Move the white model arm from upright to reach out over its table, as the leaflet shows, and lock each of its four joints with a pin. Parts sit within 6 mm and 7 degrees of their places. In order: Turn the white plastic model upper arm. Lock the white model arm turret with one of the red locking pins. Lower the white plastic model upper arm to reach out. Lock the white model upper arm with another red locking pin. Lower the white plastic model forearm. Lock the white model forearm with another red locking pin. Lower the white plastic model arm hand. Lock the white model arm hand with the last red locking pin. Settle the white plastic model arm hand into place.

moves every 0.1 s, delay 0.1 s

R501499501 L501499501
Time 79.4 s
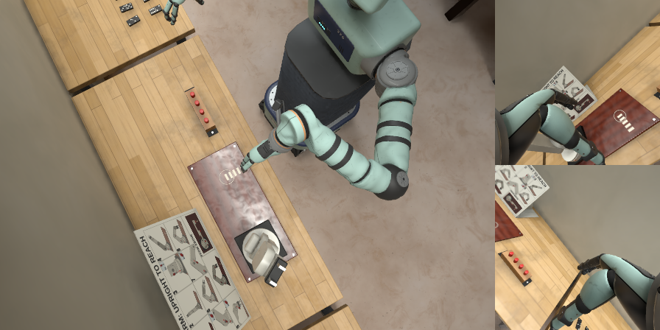C581 R456728393498600502417499444080t513490603i518589604m503590605e472709476 L503738291502600501583498556081t513510603i518411604m503410605e587719273

L501498500
R501498500 L500498499500500501500
L499498497500501503500e504501499
L497498494499503505500e507499499
L495497491499504507500e510497499
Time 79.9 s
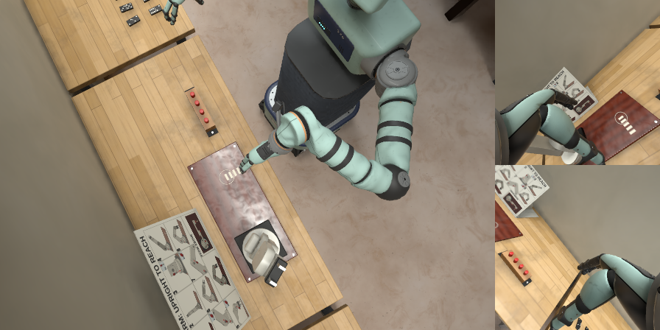C581 R455728393498600502417499444080t513490603i518589604m503590605e472709476 L502737290498600500584502554081t513510603i518411604m503410605e589719273

L493497488498504508500e511497499
L492494486496506510500e514497499
L491491482493508513500e517497499
L492489479490509515500e520498499
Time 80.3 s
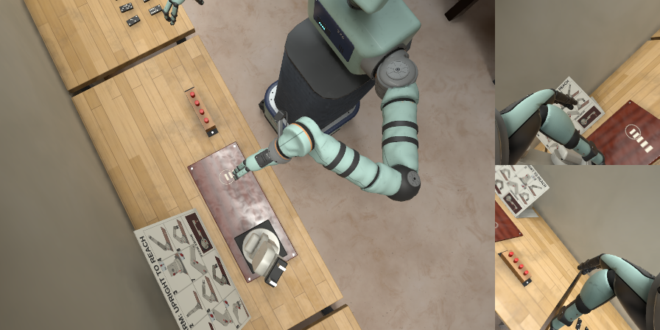C581 R455728393498600502417499444080t513490603i518589604m503590605e472709476 L497735283483598495587518546081t513510603i518411604m503410605e596717273

L493486477487511516500e521497500
L494482475483514517500e524496501
L498479475479515517500e525496502
L503478476475516517500e527497503
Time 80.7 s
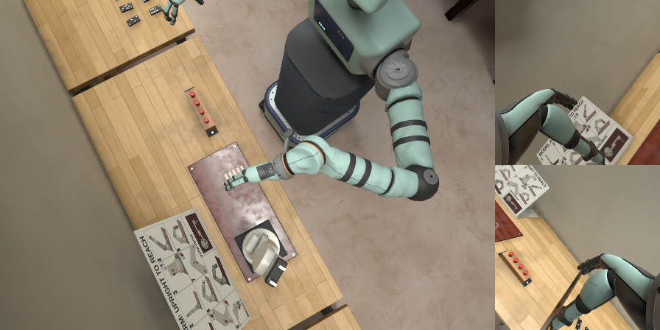C581 R456728393498600502417499444080t513490603i518589604m503590605e471709476 L493727272457587477586547519081t513510603i518411604m503410605e607715273

L507477479471518517500e528497504
L513478484468519516500e529496506
L518480490466519514500e528496507
L523484496465519512500
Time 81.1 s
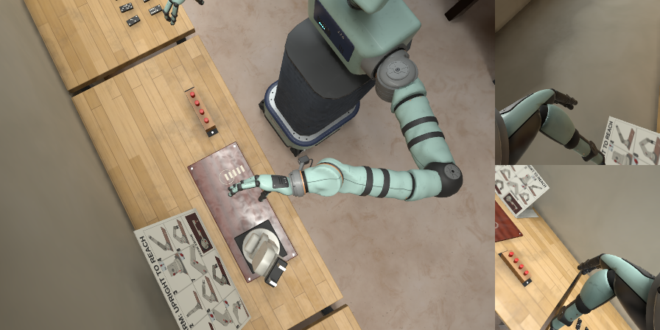C581 R456728393498600502417499444080t513490603i518589604m503590605e472709476 L498716265430557458571563468081t513510603i518411604m503410605e620713276

L527488500465519511500
R501499501 L531495505466520510500
L535500510468520508500
L537504512471519506500
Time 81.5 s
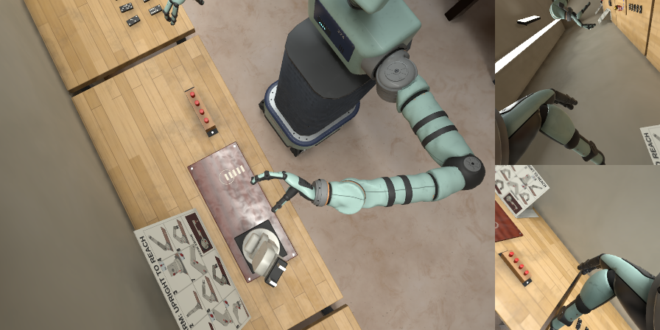C581 R456728393498600502417499444080t513490603i518589604m503590605e472709476 L511713268411523461545543422081t513510603i518411604m503410605e633711281

L538507513475519505500
L538509514479518505500
L537510514482517504500
L534510513485515503500e513501508
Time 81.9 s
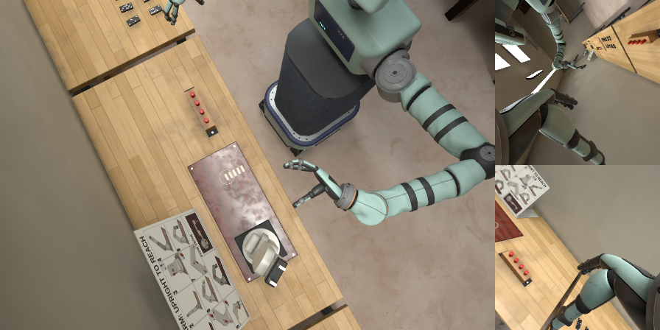C581 R456728393498600502417499444080t513490603i518589604m503590605e472709476 L531718275401504484517512402081t513510603i518411604m503410605e642709287

L530509512488513502500
L526506510492511502500
L521505508494509501500
L515503506496506500500
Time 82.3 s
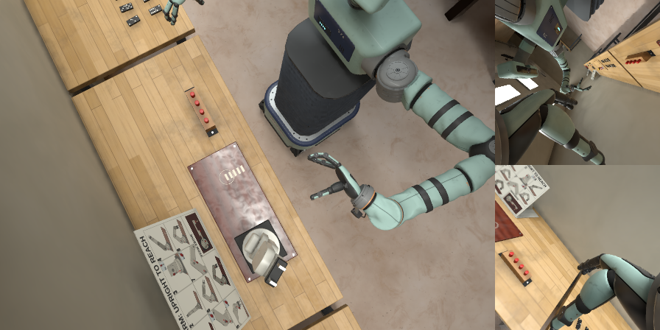C581 R456728393498600502417499444080t513490603i518589604m503590605e472709476 L542722280400500498502500400081t513510603i518411604m503410605e647709290

L509501504498504500500
hold
hold
hold
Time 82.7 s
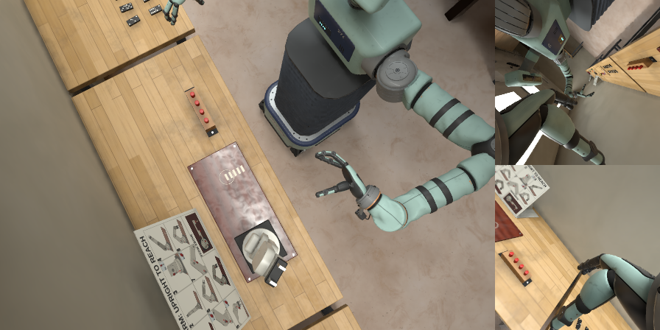C581 R456728393498600502417499444080t513490603i518589604m503590605e471709476 L543722280400500501499499400081t513510603i518411604m503410605e647709291

hold
L501498502
L502497503
hold
hold
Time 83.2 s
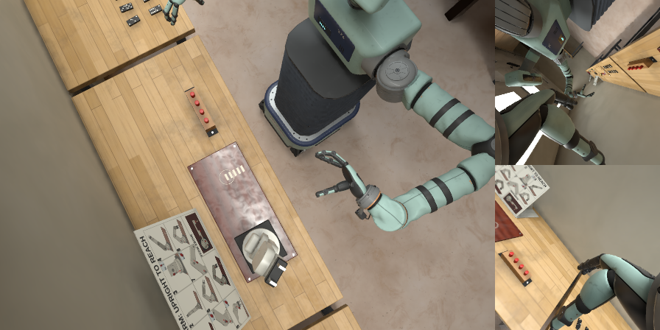C581 R456728393498600502417499444080t513490603i518589604m503590605e472709476 L543722280400500501499499400081t513510603i518411604m503410605e648709291

L500498501
B500503499
B500510496
B500520492
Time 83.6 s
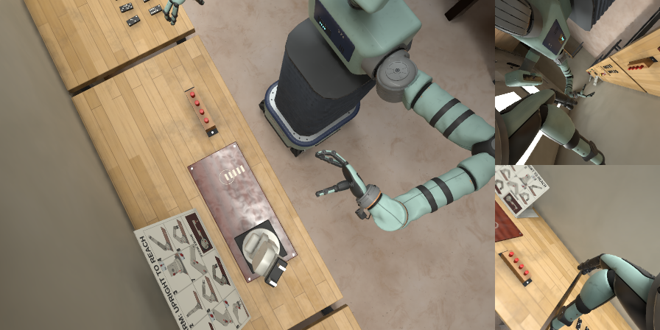C581 R456728393498600502417499444080t513490603i518589604m503590605e473709475 L543721280400500502498499400081t513510603i518411604m503410605e648709289

B501530488
B501540484
B501548481
B501554478
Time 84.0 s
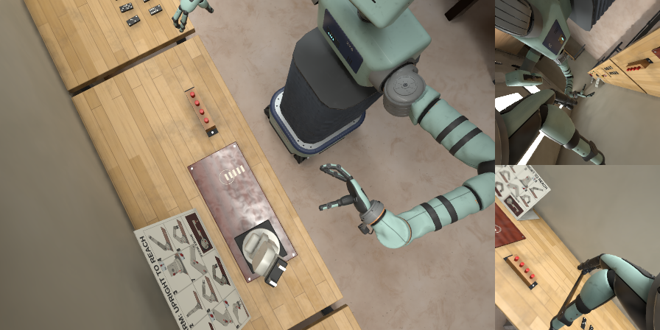C581 R467728383498600502414499449080t513490603i518589604m503590605e485709465 L548722265400500507493499400081t513510603i518411604m503410605e652709272

B501559476
B502563475
B502566474
B502566474
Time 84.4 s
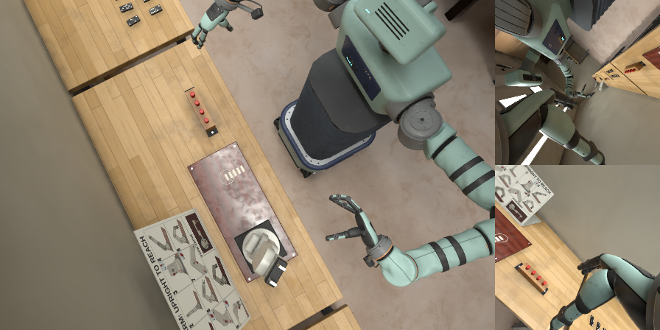C581 R479728371498600502411499455080t513490603i518589604m503590605e505709450 L551721247401500514486499401081t513510603i518411604m503410605e656709244

B502565474
B502562475
B502557477
B501552479
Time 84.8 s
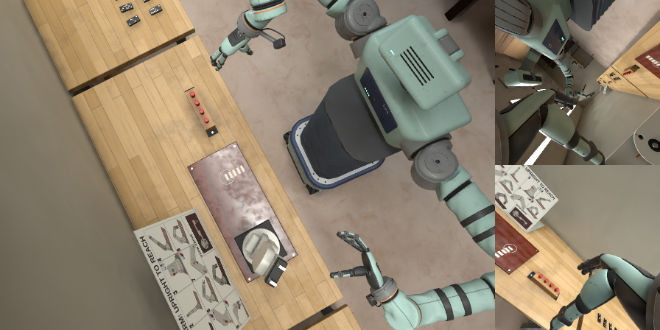C581 R491728354498600503407499462080t513490603i518589604m503590605e524709433 L554722226402500522478499402081t513510603i518411604m503410605e658709215

B501545482
B501537485
B500528489
B500517493
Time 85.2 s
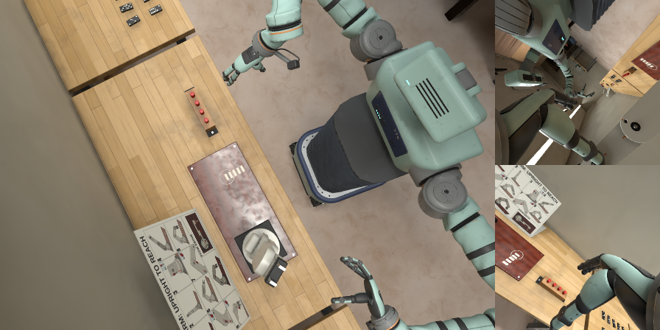C581 R498728345498600503406499467080t513490603i518589604m503590605e534709422 L555722213404500526474499404081t513510603i518411604m503410605e658709198

B500507497
hold
hold
hold
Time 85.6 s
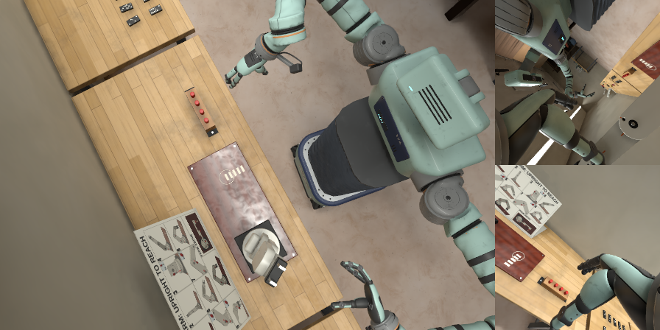C581 R499728345498600503406499467080t513490603i518589604m503590605e536709420 L554721214404500527473499404081t513510603i518411604m503410605e658709196

hold
hold
R500504500e499504500 L500504500e496501500
R499514502500500499500e497512500 L499513501e494505501
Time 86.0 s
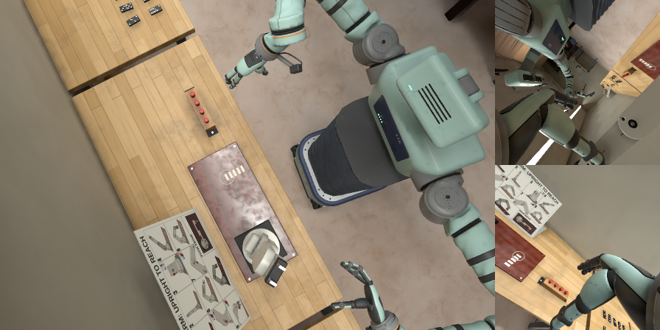C581 R499729344498600503406499467080t513490603i518589604m503590605e535710420 L554723213404500527473499404081t513510603i518411604m503410605e657709196

R498522502e496519500 L498521502500500499500e493509503
R498525501e495523500 L498524501e493511504
R500522500e495524500 L500522500e494512505
R503517501e495523500 L503517501e496511506
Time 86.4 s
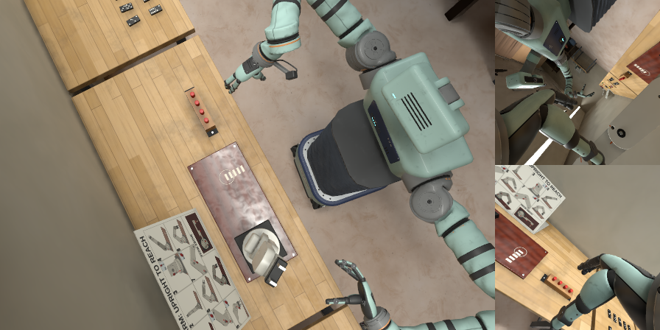C581 R498740344499600503406500467080t513490603i518589604m503590605e533719420 L553734213404501527473499404081t513510603i518411604m503410605e655713198

R504511502e495521499 L504511502500500501500e497510508
R504502502500500501500e496513498 L504501502e498505507
R503497502 L503497502e498501503
hold
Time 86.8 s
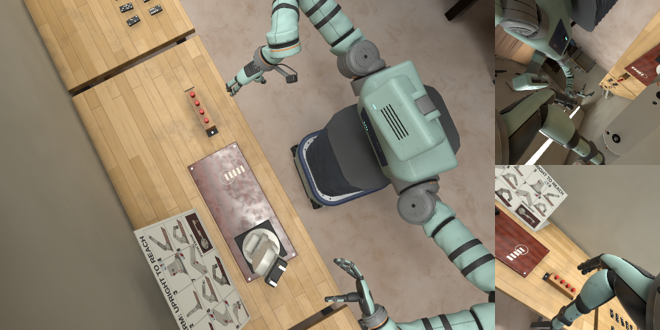C581 R498743345498600503406499467080t513490603i518589604m503590605e532725420 L554736213404500526474499404081t513510603i518411604m503410605e655715202

hold
hold
L488500504500503500500
L475500507500506501500
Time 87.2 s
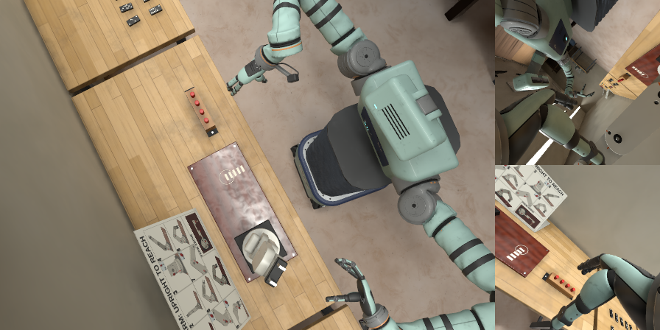C581 R499743345498600503406499467080t513490603i518589604m503590605e532725420 L552736214404500529471499404081t513510603i518411604m503410605e652716200

L471501506500507501500
L471500505500507500500
L471499506500506500500
L472498508500506500500
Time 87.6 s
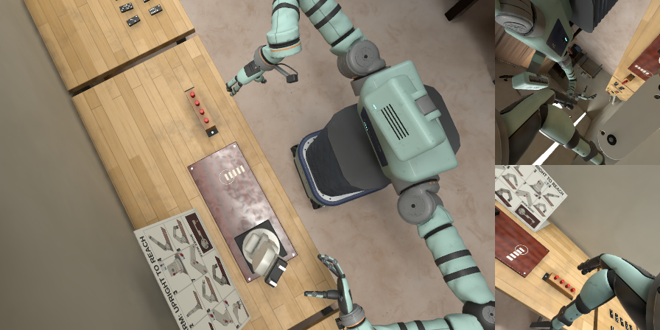C581 R499743344498600503406500467080t513490603i518589604m503590605e532725420 L539737216408500539461499408081t513510603i518411604m503410605e639727190

L472499508500506500500
L472500508500506501500
L472500507500506501500
L473499507500506500500
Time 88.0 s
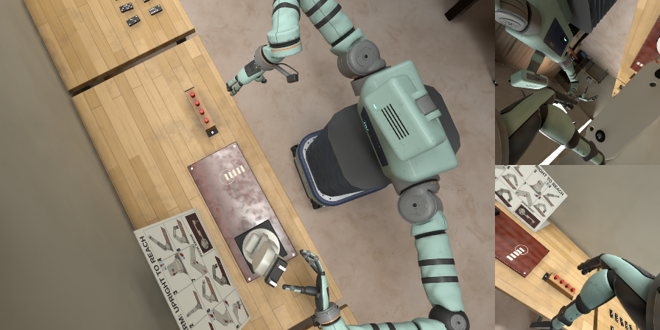C581 R499743345498600503406499467080t513490603i518589604m503590605e532725420 L527737220413499549451499413081t513510603i518411604m503410605e623739184

L479498508
L485498509
L488498510
L489498509
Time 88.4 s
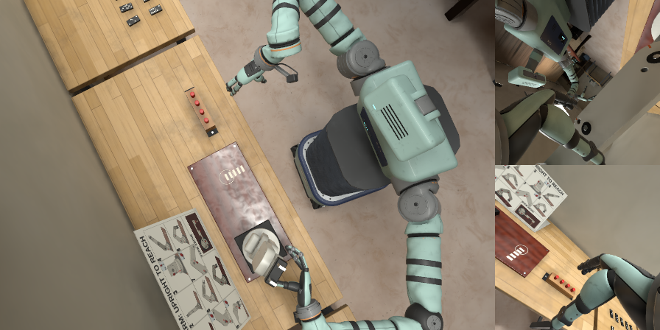C581 R499743345498600503406499467080t513490603i518589604m503590605e532725420 L518737223414500551449499414081t513510603i518411604m503410605e613743184

L488499509
L489500508
L494499505
L499498502
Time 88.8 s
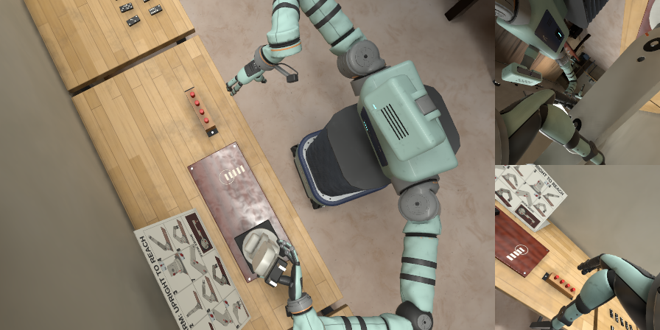C581 R499743345498600503406500467080t513490603i518589604m503590605e532725420 L513737226414500551449499414081t513510603i518411604m503410605e609744185

hold
hold
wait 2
L501499500
hold
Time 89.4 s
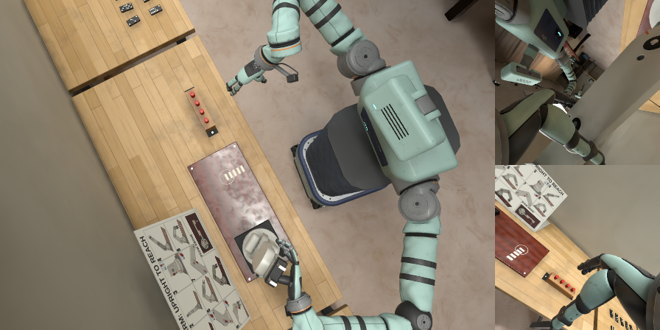C581 R499743345498600503406500467080t513490603i518589604m503590605e532725420 L513737226414499551449499414081t513510603i518411604m503410605e609744185

hold
Lt500498501i500502501m500503500
Lt500495501i500505501m500505500
Lm500505500
Lt500494500i500505500m500505500
Lt500494500i500505500m500505500
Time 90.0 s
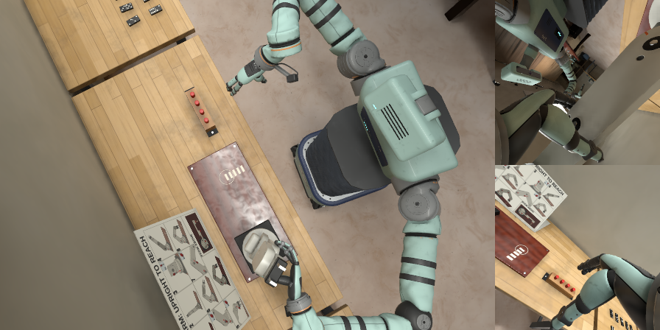C581 R499743345498600503406500467080t513490603i518589604m503590605e532725420 L513737226414499551449499414074t513504604i518418605m504417605e609744185

Lt500494500i500505500m500505500
Lt500494500i500503500m500505500
Lt500499500i500500501m500501500
Lt500486501i500509501m500504500
Lt501472499i500518501m500508500
Lt502462495i499526499m500513499
hold
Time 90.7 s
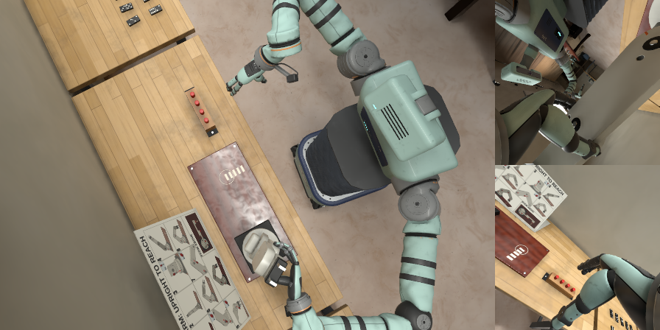C581 R499743345498600503406500467080t513490603i518589604m503590605e532725420 L513737226414499551449499414066t513499605i517421606m503420605e609744185

Lt502463495
Lm500513499
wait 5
L502498502
hold
hold
hold
L502498502500498500500
L502497502500496500500
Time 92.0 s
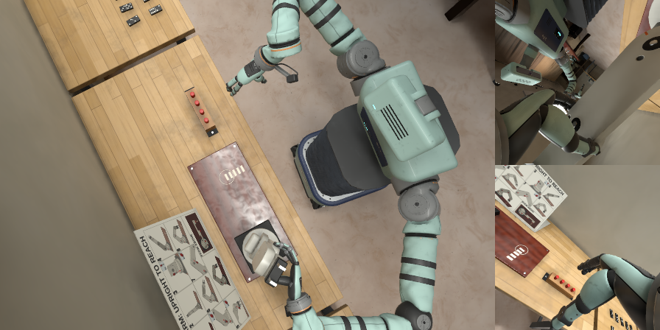C581 R499743344498600503406500467080t513490603i518589604m503590605e532725420 L513737226413500549451499413066t513499605i517421606m503421605e610744185

L502497503500495500500
L502497504500494500500
L502497504500492500500
L502497504500491500500
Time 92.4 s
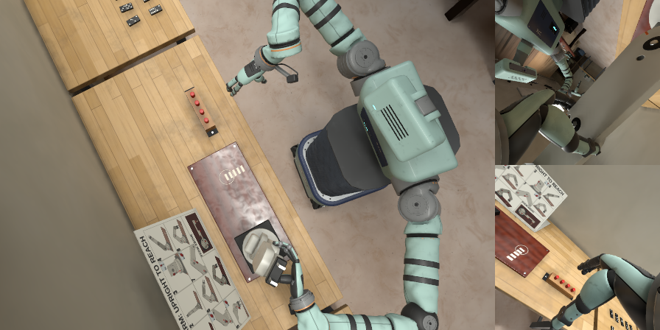C581 R499743344498600503406500467080t513490603i518589604m503590605e532725420 L513737227409500541459499409066t513499605i518421606m503421605e614743184

L502497504500490500500
L502498505500489500500
L502498505500488500500e514492501
L502498505500488500500e513492501
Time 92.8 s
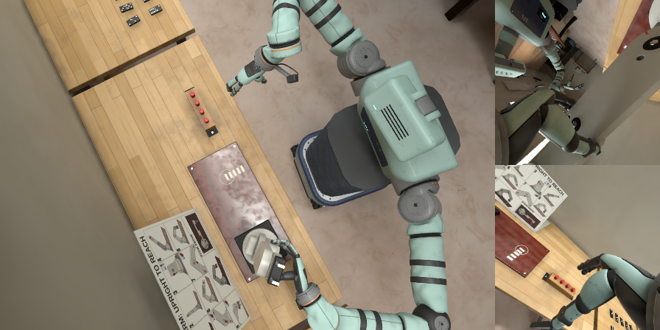C581 R499743344498600503406500467080t513490603i518589604m503590605e532725420 L513737227403500526474499403066t513499605i518421606m503421605e620740184

L502498505500489500500e511494501
L502498505500489500500
L502498505500489500500
L501498505500489500500
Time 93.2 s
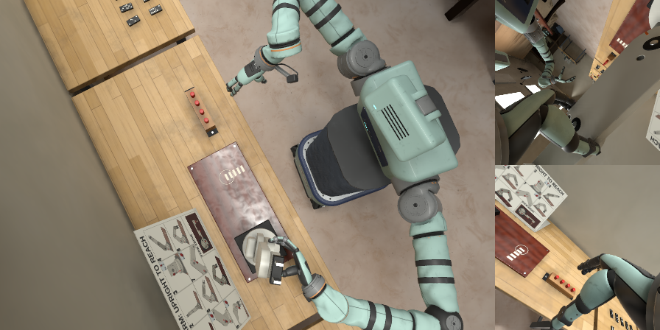C581 R499743344498600503406500467080t513490603i518589604m503590605e532725420 L513737228400500509491499400066t513500605i518421606m503421605e625737185

L501498505500488500500
L501498505500488500500
L501498505500489500500
L501498505500489501500
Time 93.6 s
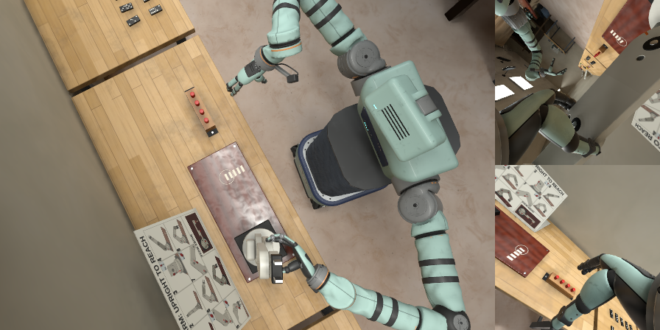C581 R499743344498600503406500467080t513490603i518589604m503590605e532725420 L512737229400500492508498400066t513500605i517421606m503421605e628735185

L501498505500488501500
L501498505500488500500
L501498505500489500500
L501498505500489500500t501463495
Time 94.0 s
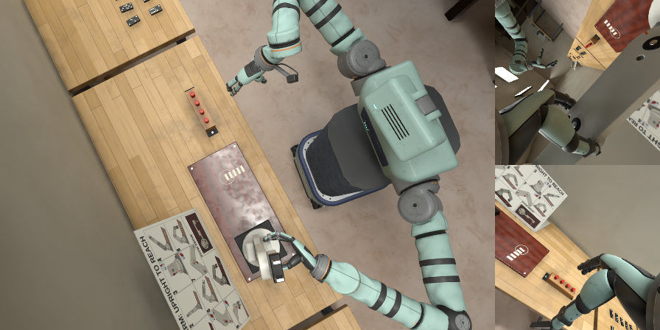C581 R499743344498600503406500467080t513490603i518589604m503590605e532725420 L512737229403499474526498403066t513500605i517421606m503421605e628735186

L500498505500490500500
L500498505500491500500
L500498504500492500500
L500497503500493501500
